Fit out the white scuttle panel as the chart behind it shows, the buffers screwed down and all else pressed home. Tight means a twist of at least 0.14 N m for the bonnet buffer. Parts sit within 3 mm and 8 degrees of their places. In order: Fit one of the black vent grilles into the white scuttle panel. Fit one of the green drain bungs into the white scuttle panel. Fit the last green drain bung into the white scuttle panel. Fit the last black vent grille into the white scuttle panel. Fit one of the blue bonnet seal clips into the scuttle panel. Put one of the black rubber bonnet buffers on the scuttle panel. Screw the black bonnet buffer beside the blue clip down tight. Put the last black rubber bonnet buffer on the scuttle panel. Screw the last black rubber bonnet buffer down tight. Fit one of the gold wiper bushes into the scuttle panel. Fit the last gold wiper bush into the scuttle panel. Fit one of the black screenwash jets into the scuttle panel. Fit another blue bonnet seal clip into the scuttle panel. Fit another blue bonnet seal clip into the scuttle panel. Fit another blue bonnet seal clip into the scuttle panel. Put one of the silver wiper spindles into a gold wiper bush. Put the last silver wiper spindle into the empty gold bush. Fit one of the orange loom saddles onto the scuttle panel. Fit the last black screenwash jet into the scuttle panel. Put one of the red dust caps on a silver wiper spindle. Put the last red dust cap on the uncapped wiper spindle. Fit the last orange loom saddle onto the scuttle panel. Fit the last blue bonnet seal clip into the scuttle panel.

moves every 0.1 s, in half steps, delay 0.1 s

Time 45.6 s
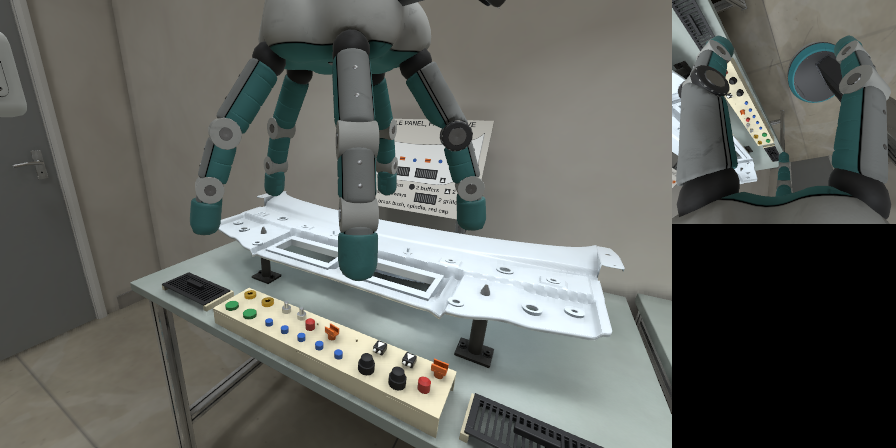C519 R501514307500600499403500523158t500410647i585472647m553573647r447573647l415472647e432377316

R498498500
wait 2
Re494504501
Re490508500
Re488510501
Re486512501
Re484514502
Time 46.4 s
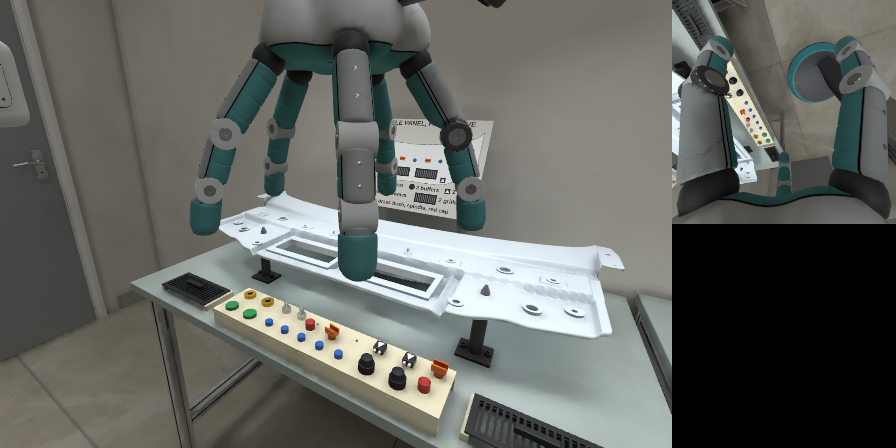C519 R501515307500600499403500523158t500410647i585472647m553573647r447573647l415472647e429380316

R498496500e482516502
Re482518502
Re480522503
Re480524503
Re478526503
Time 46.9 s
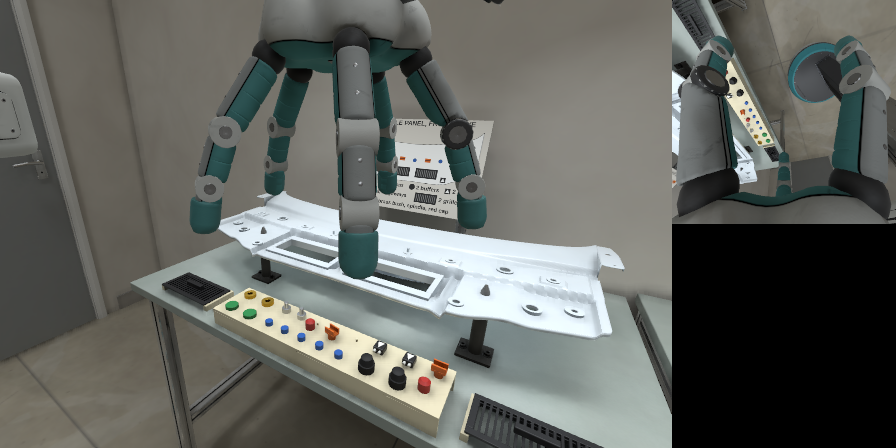C519 R501514307500600499403500523158t500410647i585472647m553573647r447573647l415472647e424385316

Re476528504
Re476532504
R499498502e476532504
Re478532503
Re478532503
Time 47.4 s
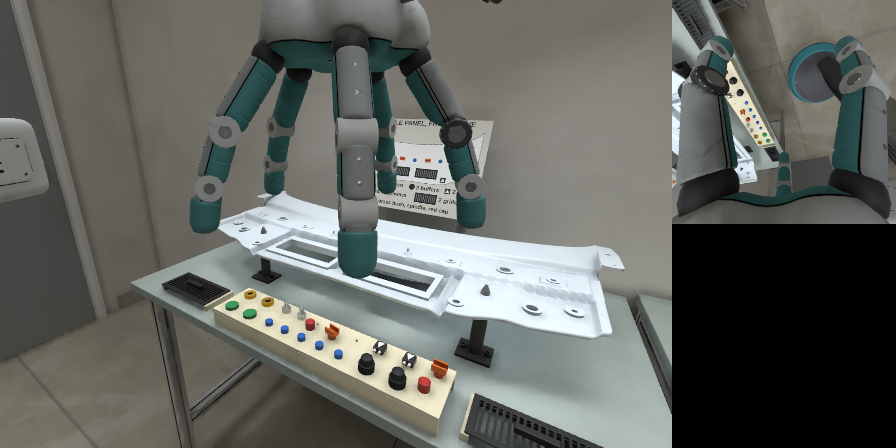C519 R500514308500600499403500523158t500410647i585472647m553573647r447573647l415472647e417393317

Re478534503
Re480536503
Re480536503
Re480536503
Re482536502
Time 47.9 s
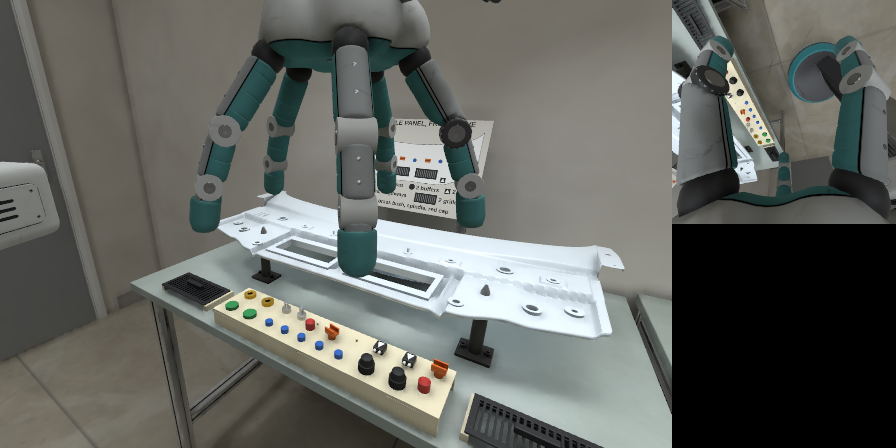C519 R501514308500600499403500523158t500410647i585472647m553573647r447573647l415472647e411403318

Re482536502
Re484536502
Re484536502
Re486536501
Re486536501
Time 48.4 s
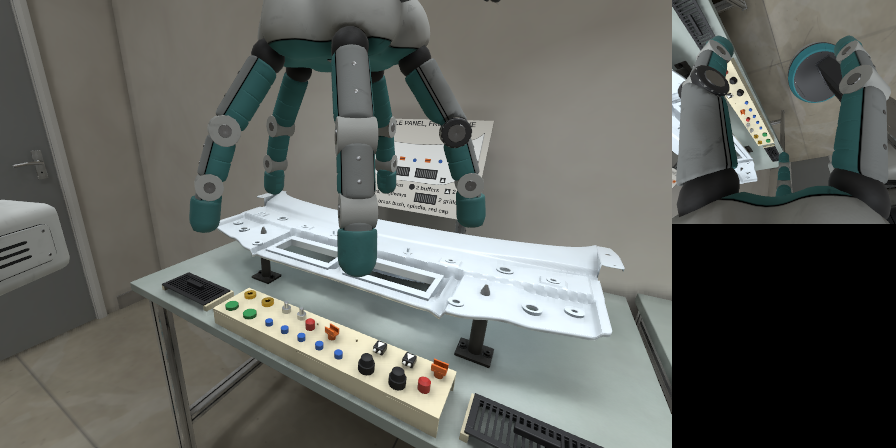C519 R500514308500600499403500523158t500410647i585472647m553573647r447573647l415472647e407413318

Re488538501
Re488538501
Re488538501
Re490534500
R500500502e494528501
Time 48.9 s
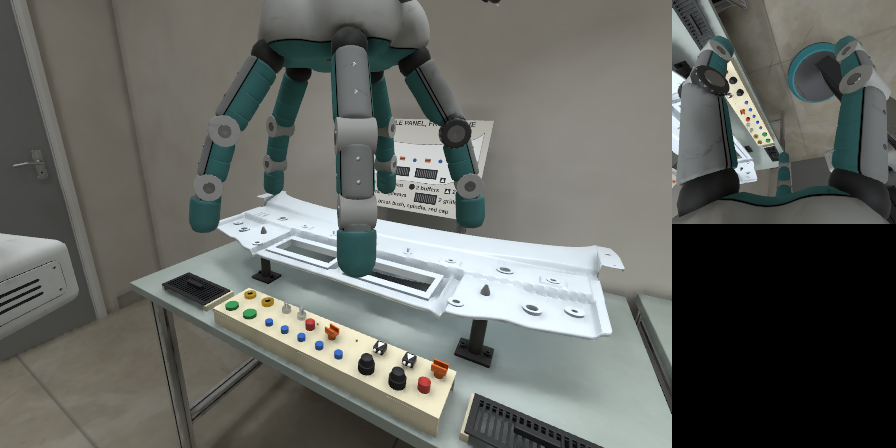C519 R500514308500600499403500523158t500410647i585472647m553573647r447573647l415472647e403423319

Re496520501
R498502500e496516501
Re496514501
hold
Re500508500
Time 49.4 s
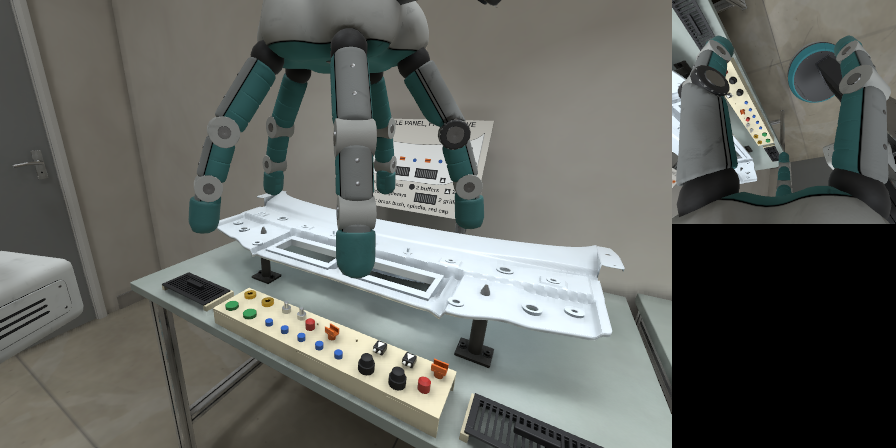C519 R500514308500600499403500523158t500410647i585472647m553573647r447573647l415472647e402427319

hold
hold
hold
hold
B502497496
B507488486
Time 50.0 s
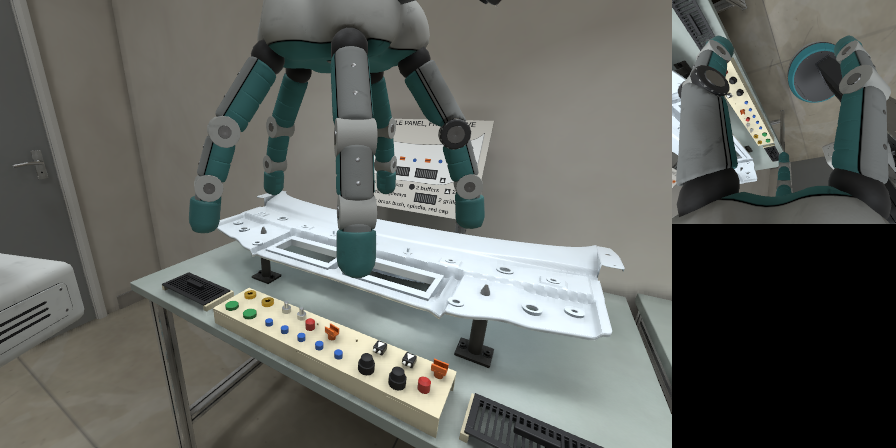C519 R500514308500600499403500523158t500410647i585472647m553573647r447573647l415472647e403428319

B514476472
B520464459
R511504503 B524454449
B526449443
B527448441
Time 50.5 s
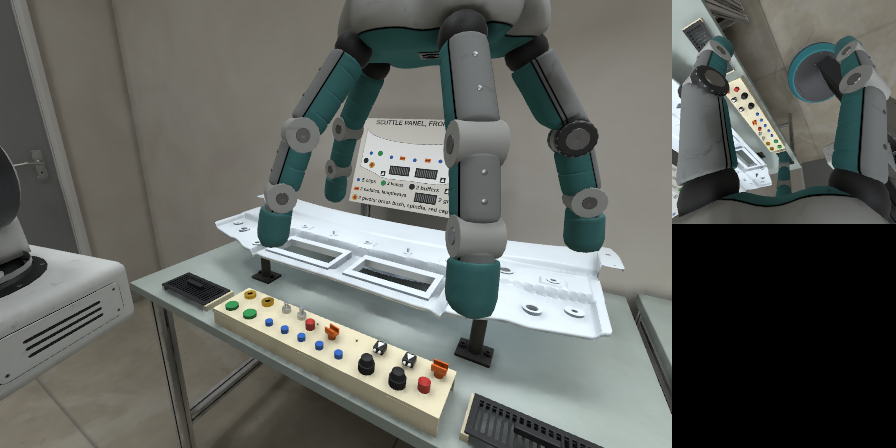C519 R519514296500600499407500536158t500410647i585472647m553573647r447573647l415472647e428428321

B526451444
B523457451
B518466461
B512477473
B505490488
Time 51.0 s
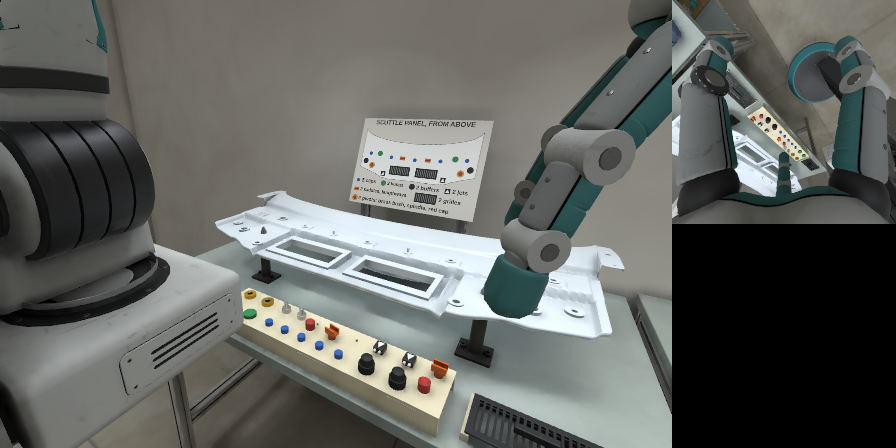C519 R542515278499600499415500553158t500410647i585472647m553573647r447573647l415472647e452428319

hold
hold
hold
hold
hold
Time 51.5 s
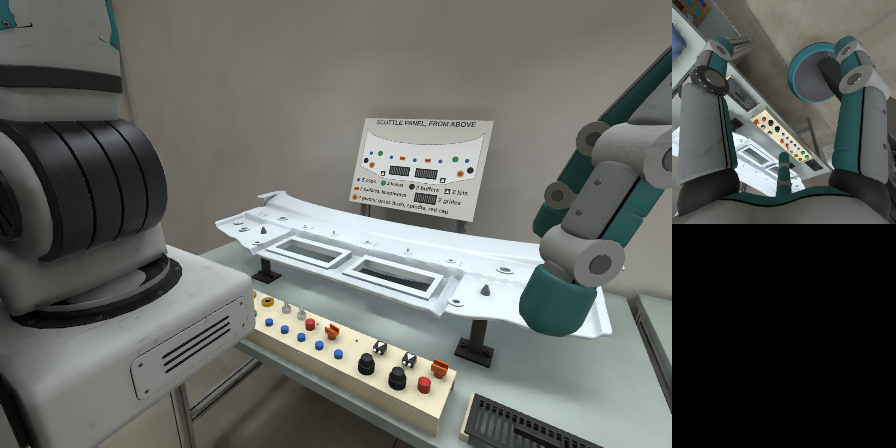C519 R542514276500600499416500554158t500410647i585472647m553573647r447573647l415472647e453428319

hold
hold
R492502510
R485508524t500502500i498501500m499499500r501499500l502501500
R477510549t500505500i495502500m497496500r503496500l505502500
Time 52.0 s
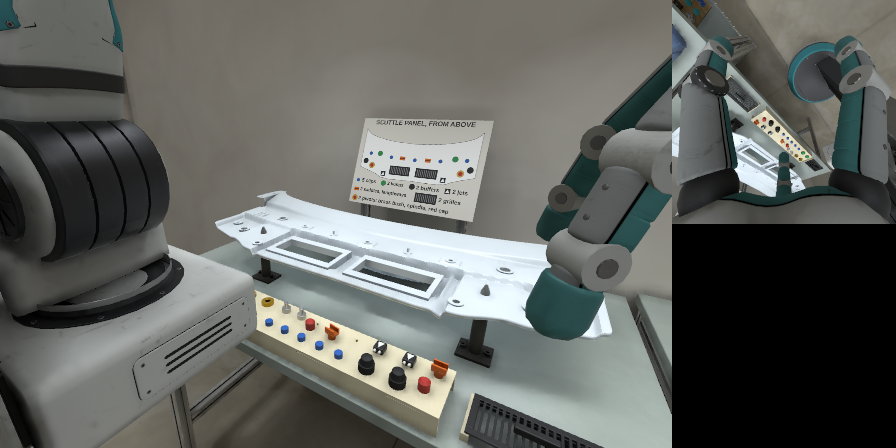C519 R541515278499600499416500554158t500410647i585472647m553573647r447573647l415472647e451428320

R470508571t500508500i492503500m495493500r505493500l508503500
R466506589t500510500i491503500m494492500r506492500l509503500
R465508601t500510500i491503500m494492500r506492500l509503500
R466508605t500507500i490503500m494492500r506492500l510503500
R468506603t500506500i490503500m494491500r506491500l510503500
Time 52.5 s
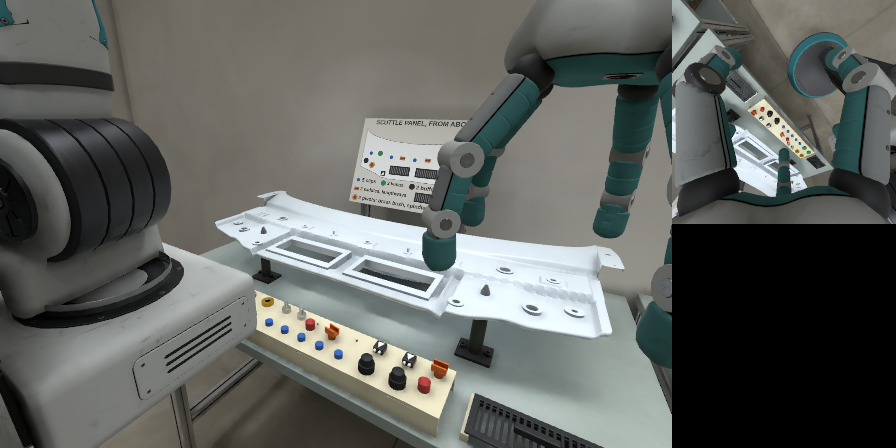C519 R533518300500600499416501554137t500424647i573476647m545562647r455562647l427476647e437427326

R468506603t500505500i490503500m494491500r506491500l510503500
R466508605t500506500i490503500m494491500r506491500l510503500
R466508605t500507500i490503500m494491500r506491500l510503500
R468506605t500508500i489503500m493491500r507491500l511503500
R468506603t500508500i489504500m493491500r507491500l511504500
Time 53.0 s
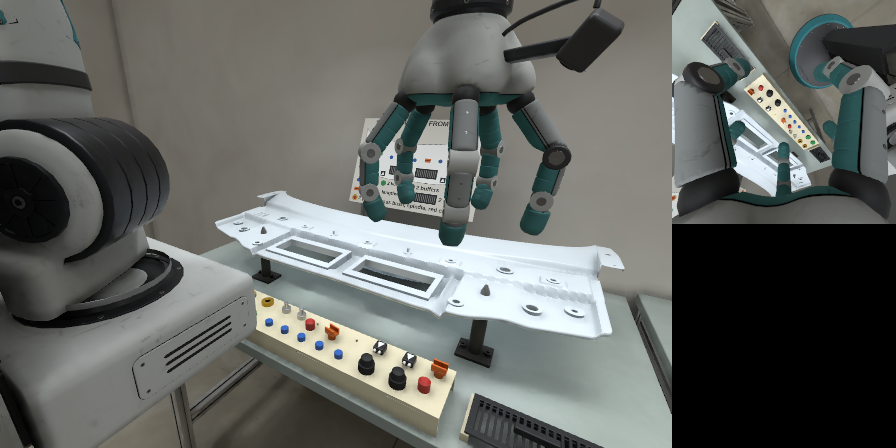C519 R524520329500600498416501554109t500433647i558481647m536549647r464549647l442481647e426428324

R468508603t500508500i489504500m493491500r507491500l511504500
R468508605504500501500t500508500i489504500m493491500r507491500l511504500
R468508605t500509500i489504500m493490500r507491500l511504500
R468508603t500510500i489504500m493490500r507490500l511504500
R465512601t500510500i489504500m493490500r507490500l511504500
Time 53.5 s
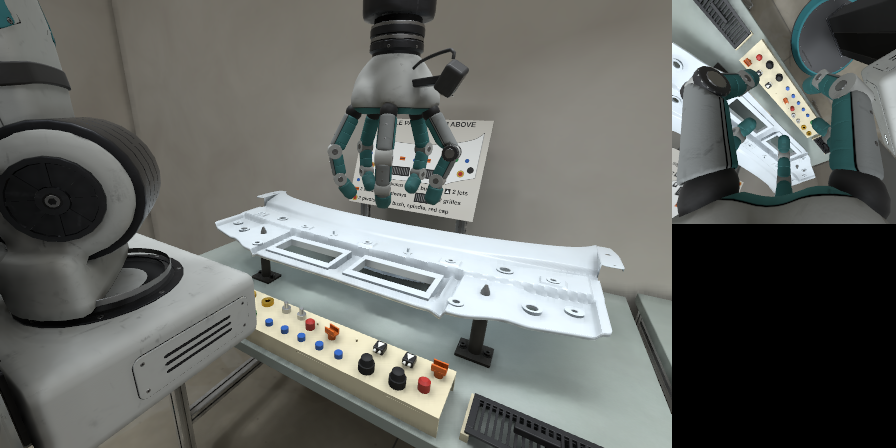C519 R515522357500600499416501554078t500446647i542487647m526535647r474536647l458487647e427428318

R459518599t500511500i489503500m493491500r507490500l511503500
R451524593t500511499i494502499m496495499r504495499l506502499
R442534582t500511499i494502499m497495499r503495499l506502499
R434542574t500511500
R428550565t500502499i495501498m497496498r503496498l505501498
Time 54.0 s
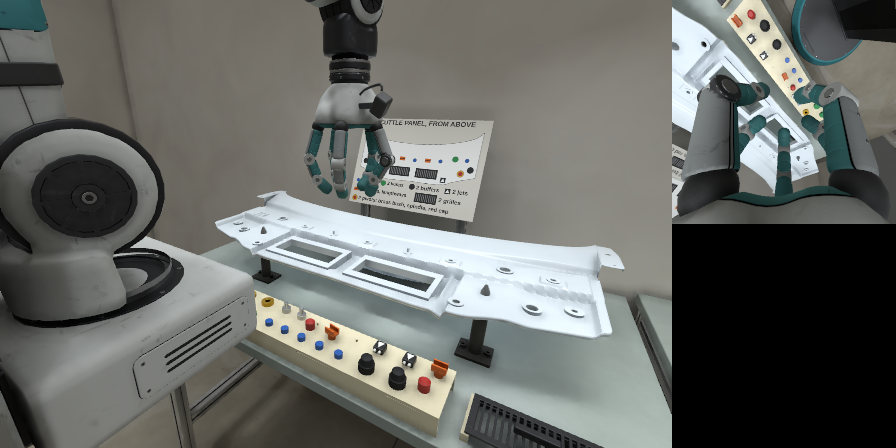C519 R501529382500600499416501554049t500463646i530491646m518525646r482525646l470491646e434428318

R426554558t500513495i480506491m487483491r513482491l521506491
R424556552t500502500i500500501m500500501r500500501l500500501
R422556550t500501502
R422556550t500498501i504499502m503504502r497504502l495499502
R424558550t500501500i504499501m503504501r497504501l495499501
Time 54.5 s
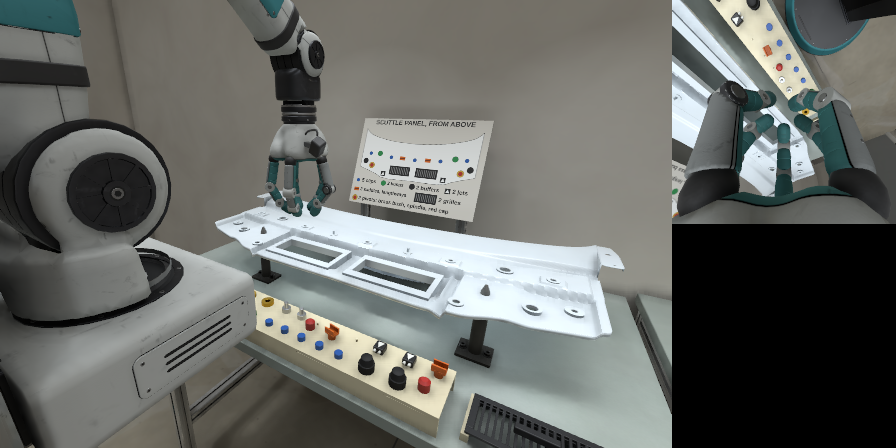C519 R480544398500600499416501554039t500470646i525492646m515521646r485521646l475492646e440427324

R424558550t500501501
R422556550t500501501i503499501r498503501l497499501
R422556552
R424556552
R424558550
